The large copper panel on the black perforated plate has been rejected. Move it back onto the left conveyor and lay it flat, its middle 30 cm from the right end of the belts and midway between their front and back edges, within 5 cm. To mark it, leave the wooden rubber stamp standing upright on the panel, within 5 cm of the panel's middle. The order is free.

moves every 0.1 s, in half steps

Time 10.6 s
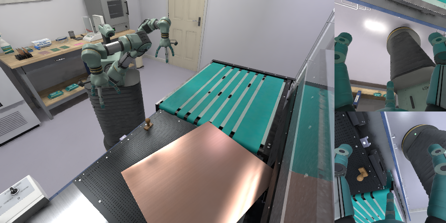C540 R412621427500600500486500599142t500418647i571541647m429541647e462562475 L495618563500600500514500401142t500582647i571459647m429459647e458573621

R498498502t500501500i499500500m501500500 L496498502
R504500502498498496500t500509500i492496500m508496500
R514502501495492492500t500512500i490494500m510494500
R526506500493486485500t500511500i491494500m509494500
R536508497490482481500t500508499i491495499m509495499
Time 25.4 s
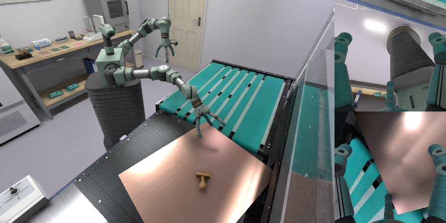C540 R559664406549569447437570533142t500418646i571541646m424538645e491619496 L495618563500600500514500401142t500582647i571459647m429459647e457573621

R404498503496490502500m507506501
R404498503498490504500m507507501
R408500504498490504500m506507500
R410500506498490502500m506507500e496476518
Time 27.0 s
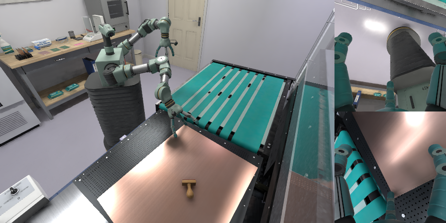C540 R525663409556569455433570525142t500418646i571541646m433541648e489608504 L495618563500600500515500401142t500582647i571459647m429459647e458573621

Rm496500498
R496502496t500497499i503502499m494502498
Rt500489494i510506495m488506493
Rt500480487i518511488m481512487
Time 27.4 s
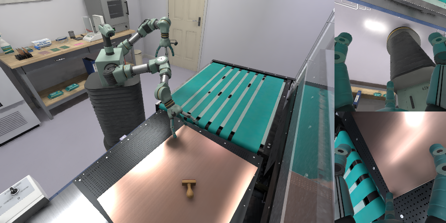C540 R524664408555570454433570525142t500415645i574543645m428539647e490608504 L495618563500600500514500401142t500582647i571459647m429459647e458573621

Rt500476483i521512485m477516483
R500502502t500482486i516509487m479515484
R498502502t500491492i509505491
Ri504502496m492509491
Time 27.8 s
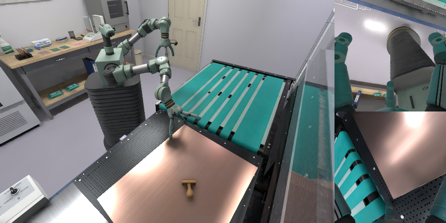C540 R524663408555569454433570525142t500391628i594554631m407550633e490608504 L495618563500600500514500401142t500582647i571459647m429459647e458573621

R498502502m495507492
Rm496507493
R496486500m497507494
R493464495m497508494e496478496
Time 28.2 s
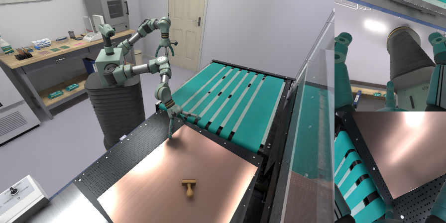C540 R524664408555570454433570525142t500391627i596555629m404553629e490608504 L495618563500600500515500401142t500582647i571459647m429459647e458573621

R480454474500502502500e492460475
R461456447505504506500m499501499e489450443
R441476419513508509500m499498500
R431492402519512512500m500498501
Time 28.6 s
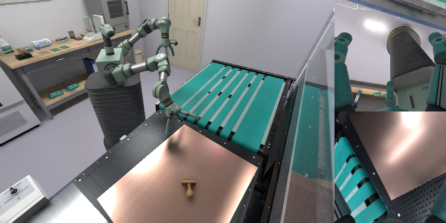C540 R519657401552572455431567528142t500391627i596555629m404557628e488600496 L495618563500600500514500401142t500582647i571459647m429459647e457573621

R426506394523516514500
R426510392526516516500
R426510394526516516500
R424510394526516516500
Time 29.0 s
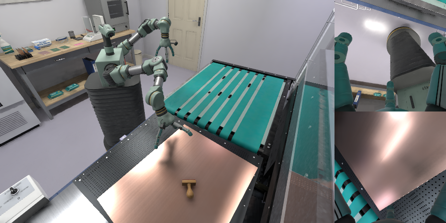C540 R506660382541583463429555544142t500391627i596555629m405556629e483597473 L495618563500600500514500401142t500582647i571459647m429459647e457573621

R424510394526518516500
R426510392526518516500
R428512396523516514500
R431516402521514512500
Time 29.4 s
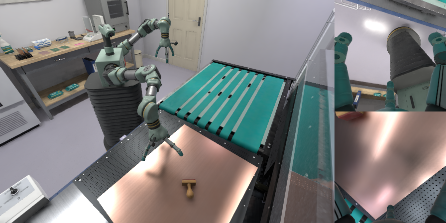C540 R493662363529592473430539559142t500391627i596555629m405556629e473601449 L495618563500600500514500401142t500582647i571459647m429459647e457573622

R441526419515510509500
R454538440
R473544466
R487542485
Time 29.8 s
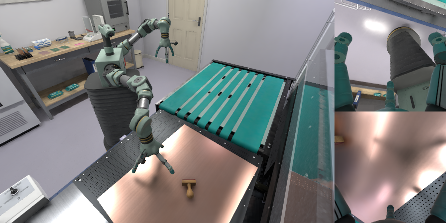C540 R484669350524595479431532565142t500391627i596555629m405556629e462608433 L495618563500600500514500401142t500582647i571459647m429459647e457573622

R496532496
R498524500
R496516504
R493512509
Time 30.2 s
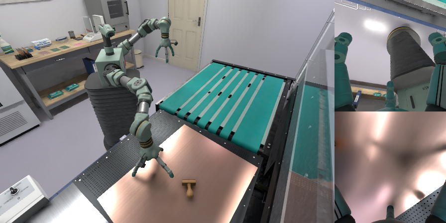C540 R484674350524595478431532564142t500391627i597555628m404555628e462611432 L495618563500600500515500401142t500582647i571459647m429459647e457573622

R487512517i498500501
R482510526m502500501
R477508538498500498500i496502502
R470508551i496502502
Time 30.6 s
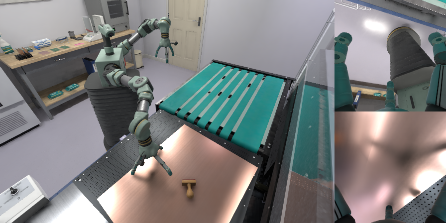C540 R482674354523595479430531564142t500391627i598552628m403552628e465609436 L495618563500600500514500401142t500582647i571459647m429459647e458573621

R462508566i496503502
R455510578i495503501
R450510587498498498500i495504502m502505500
R450508589i495504502m502505500
